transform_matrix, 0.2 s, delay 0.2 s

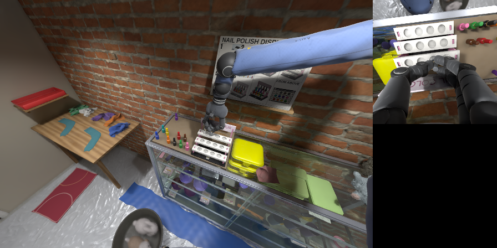R 681 -156 1276, 3 4 -100, 57 82 5, 2, tips 0 -14 176, 15 7 177, -15 14 179. Base. Head 0 40. Camera 143 -7 1768, 76 0 -65, 0 -100 0
matrix: -0.820 0.571 0.031 0.681 0.572 0.819 0.042 -0.156 -0.001 0.052 -0.999 1.276; gripper: 0.002; thumb: 0.000 -0.014 0.176; index: 0.015 0.007 0.177; middle: -0.015 0.014 0.179
base: 0.000 0.000 0.000
head: -0.001 0.701

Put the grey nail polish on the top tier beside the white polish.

gripper: 0.003; thumb: 0.000 -0.015 0.176; index: 0.015 0.009 0.177; middle: -0.015 0.015 0.179
head: 0.002 0.701
